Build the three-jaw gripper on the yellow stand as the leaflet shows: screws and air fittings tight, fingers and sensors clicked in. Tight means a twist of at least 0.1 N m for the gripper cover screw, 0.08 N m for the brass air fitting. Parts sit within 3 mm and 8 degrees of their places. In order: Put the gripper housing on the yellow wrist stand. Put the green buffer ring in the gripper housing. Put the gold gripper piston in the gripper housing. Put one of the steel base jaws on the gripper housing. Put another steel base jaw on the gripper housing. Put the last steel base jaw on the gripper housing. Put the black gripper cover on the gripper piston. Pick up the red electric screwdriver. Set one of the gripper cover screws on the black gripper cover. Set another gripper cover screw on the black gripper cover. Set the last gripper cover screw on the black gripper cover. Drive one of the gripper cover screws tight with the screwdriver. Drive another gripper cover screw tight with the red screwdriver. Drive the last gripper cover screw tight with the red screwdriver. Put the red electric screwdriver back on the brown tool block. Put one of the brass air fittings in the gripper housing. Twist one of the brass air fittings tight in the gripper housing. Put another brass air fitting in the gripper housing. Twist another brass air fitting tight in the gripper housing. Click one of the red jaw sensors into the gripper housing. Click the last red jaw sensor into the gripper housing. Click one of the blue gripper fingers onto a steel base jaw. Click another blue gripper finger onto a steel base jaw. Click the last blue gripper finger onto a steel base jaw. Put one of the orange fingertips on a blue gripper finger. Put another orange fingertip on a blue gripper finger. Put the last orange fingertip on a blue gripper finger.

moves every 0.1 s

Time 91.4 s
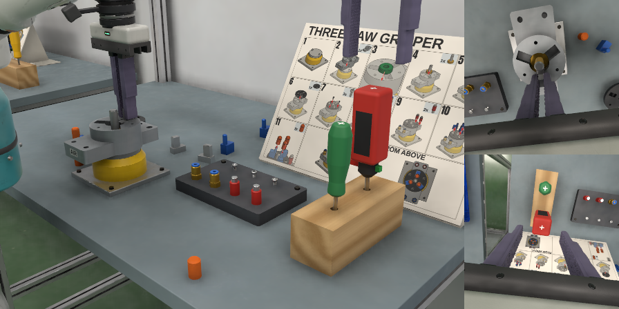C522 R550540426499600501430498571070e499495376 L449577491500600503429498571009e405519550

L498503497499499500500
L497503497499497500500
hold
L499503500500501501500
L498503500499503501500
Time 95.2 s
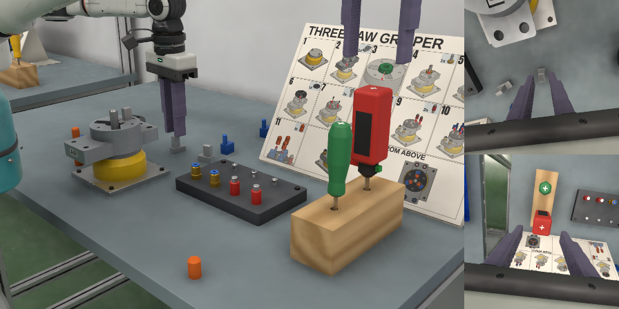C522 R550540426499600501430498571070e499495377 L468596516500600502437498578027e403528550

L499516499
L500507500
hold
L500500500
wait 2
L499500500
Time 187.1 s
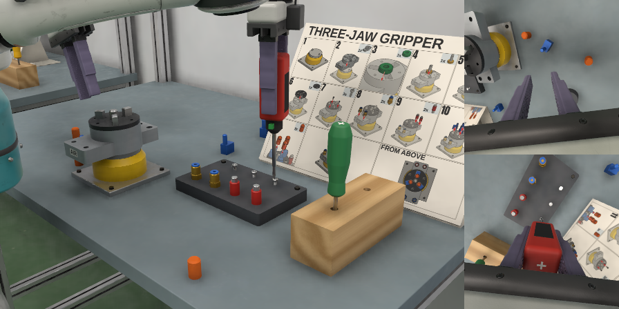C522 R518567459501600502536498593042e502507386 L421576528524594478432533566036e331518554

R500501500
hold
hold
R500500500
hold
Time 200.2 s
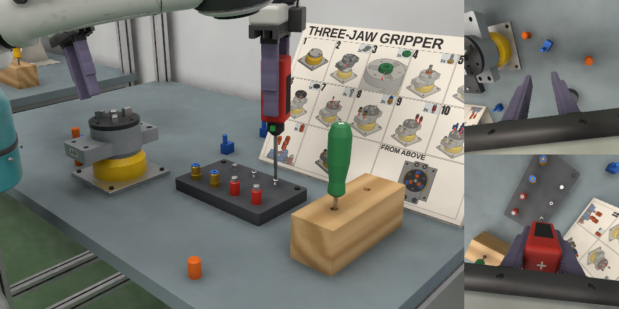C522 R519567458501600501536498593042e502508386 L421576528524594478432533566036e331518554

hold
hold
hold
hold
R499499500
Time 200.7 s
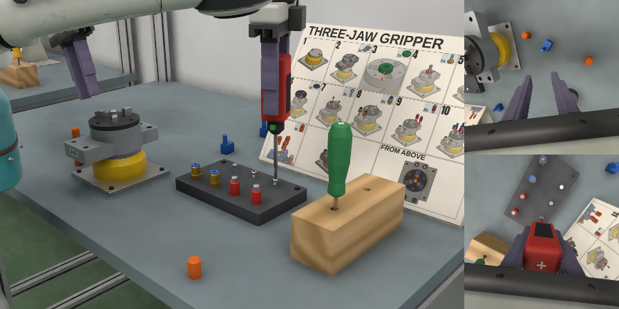C522 R519567458501600502536498593042e502508386 L421576528524594478432533566036e331518554

hold
hold
hold
R500500499
R500501499
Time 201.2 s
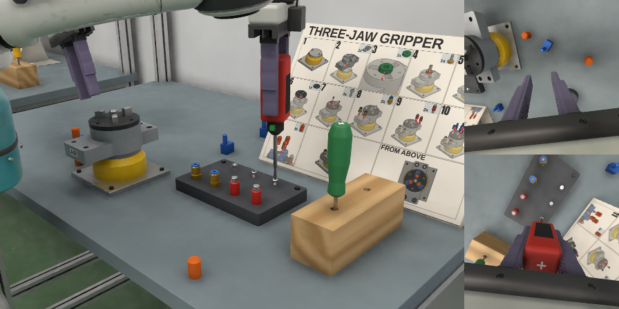C522 R518567458501600502536498593042e502508386 L421576528524594478432533566036e331518554

R500501500
R500501500
hold
hold
hold
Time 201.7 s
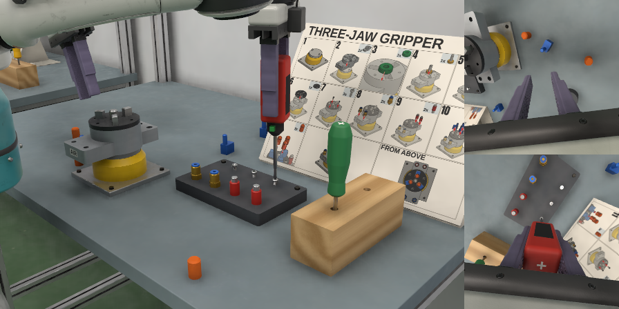C522 R518568458501600502536498593042e502508385 L421576528524594478432533566036e331518554

hold
hold
hold
hold
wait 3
R500500500
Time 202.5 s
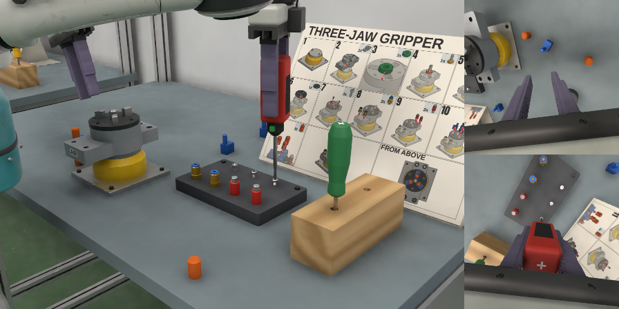C522 R518568458501600502536498593042e502508385 L421576528524594478432533566036e331518554

hold
R500499500
R500498500
R500497500
hold
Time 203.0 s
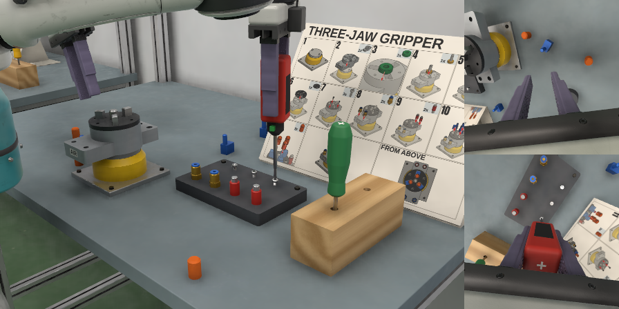C522 R518567458501600501536498593042e502508385 L421576528524594478432533566036e331518554

R499498501
hold
R499498501
hold
hold
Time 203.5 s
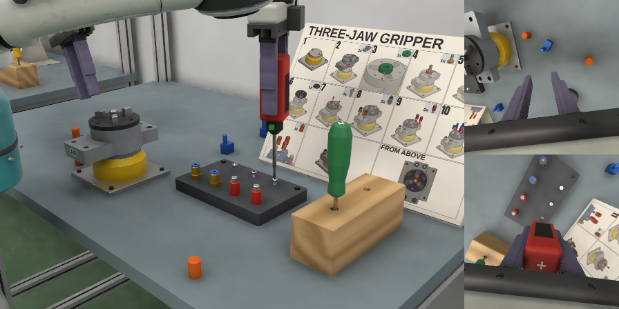C522 R518567458501600502536498593042e502508386 L421576528524594478432533566036e331518554

hold
hold
R500500500
hold
R499501500
R499501500
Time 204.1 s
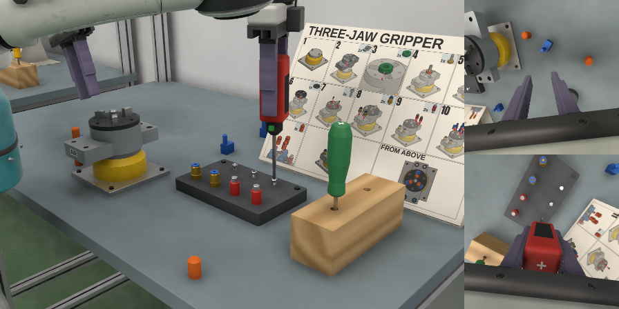C522 R518567459501600502536498593042e502508386 L421576528524594478432533566036e331518554

R500501500
R500501500
hold
hold
hold
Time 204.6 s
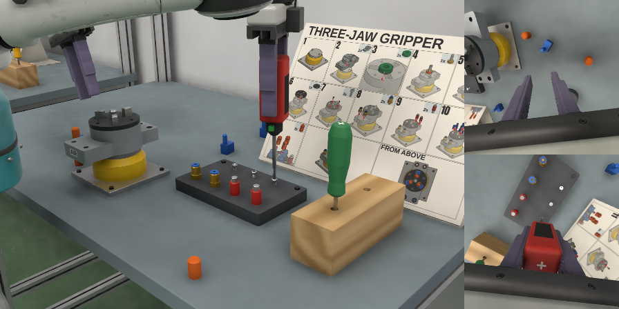C522 R518568459501600502536498593042e502508386 L421576528524594478432533566036e331518554

hold
hold
hold
hold
hold
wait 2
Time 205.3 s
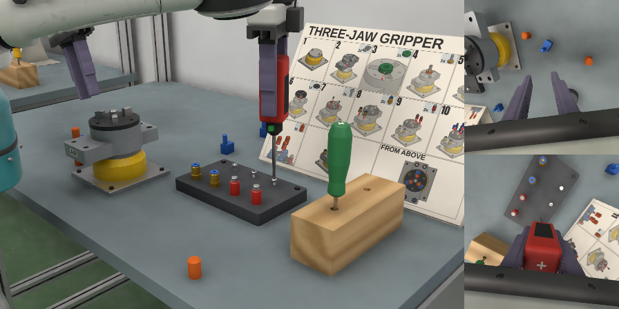C522 R518568459501600502536498593042e502508386 L421576528524594478432533566036e331518554

R500500499
R500499499
R500498500
hold
R500497501
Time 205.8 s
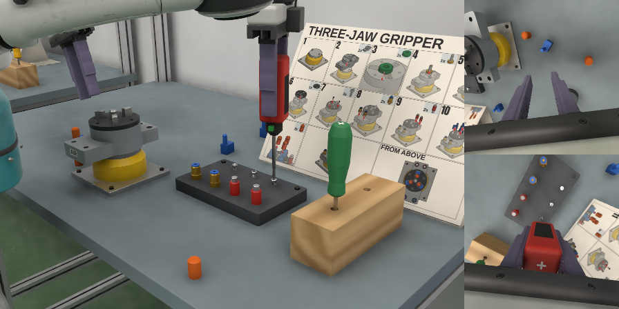C522 R518567458501600501536498593042e502508386 L421576528524594478432533566036e331518554

hold
R500498501
hold
R500499501
hold
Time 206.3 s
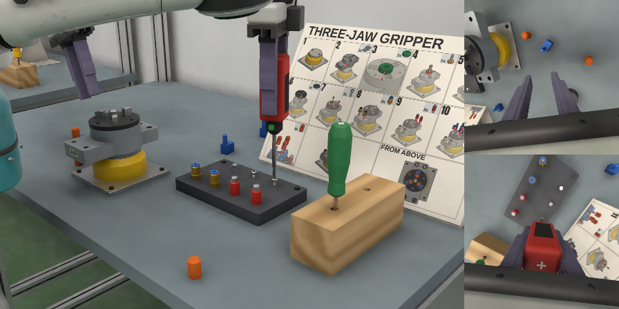C522 R518567459501600502536498593042e502508386 L421576528524594478432533566036e331518554

hold
hold
R499499500
R499500500
hold
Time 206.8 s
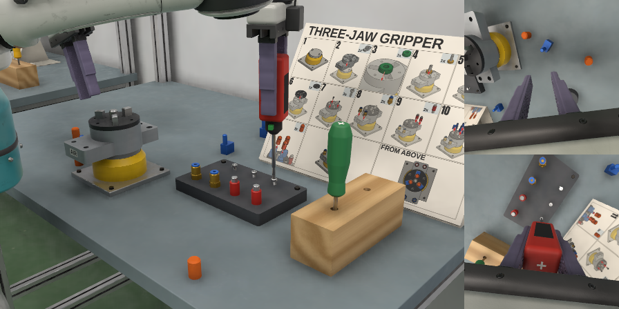C522 R518567459501600502536498593042e502508386 L421576528524594478432533566036e331518554

R500501500
R499501500
R499501500
R500502500
R500501500
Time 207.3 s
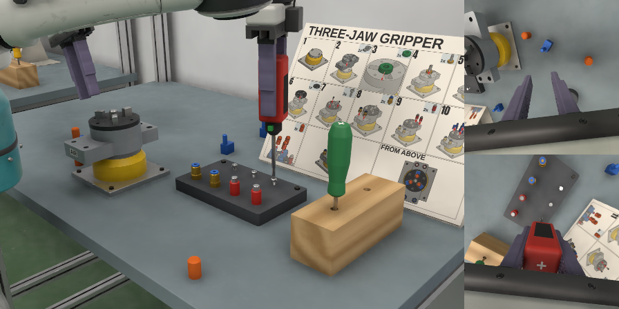C522 R518568459501600502536498593042e502508386 L421576528524594478432533566036e331518554

hold
hold
hold
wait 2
R500500500
hold
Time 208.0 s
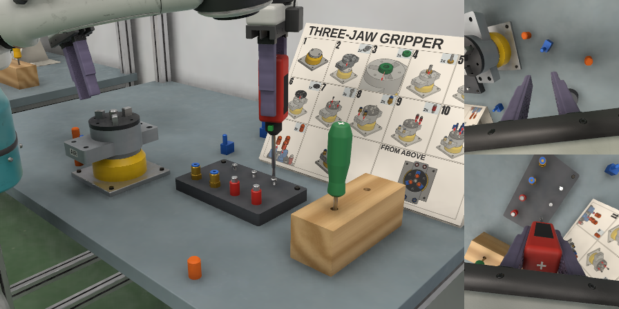C522 R518568459501600502536498593042e502508386 L421576528524594478432533566036e331518554

hold
hold
R500499500
R500498500
hold
R500497500
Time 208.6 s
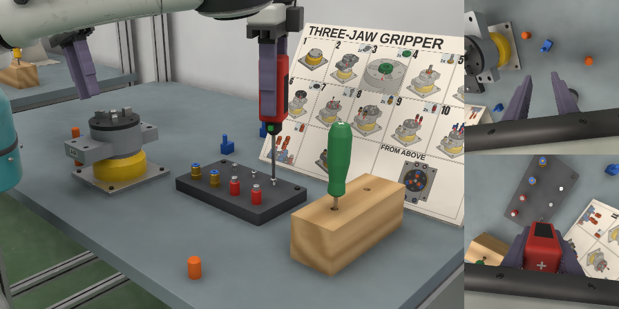C522 R518567459501600501536498593042e502508386 L421576528524594478432533566036e331518554

R500497501
hold
hold
R501499500
hold
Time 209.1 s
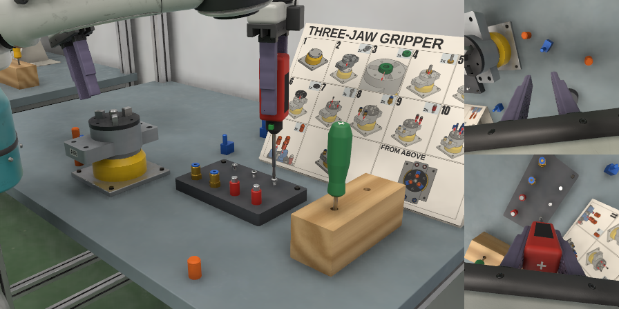C522 R518567459501600502536498593042e502508386 L421576528524594478432533566036e331518554

hold
hold
hold
R499500500
R499501500
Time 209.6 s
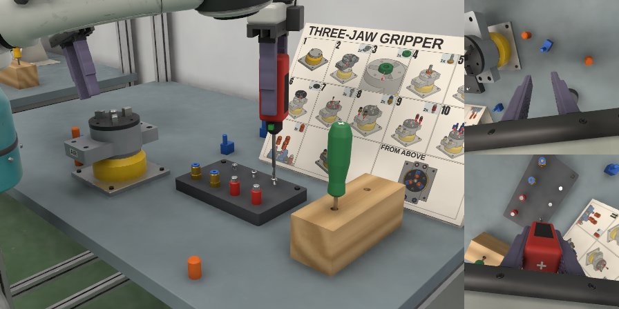C522 R518567459501600502536498593042e502508386 L421576528524594478432533566036e331518554

R500501500
R500501500
R500501500
hold
hold
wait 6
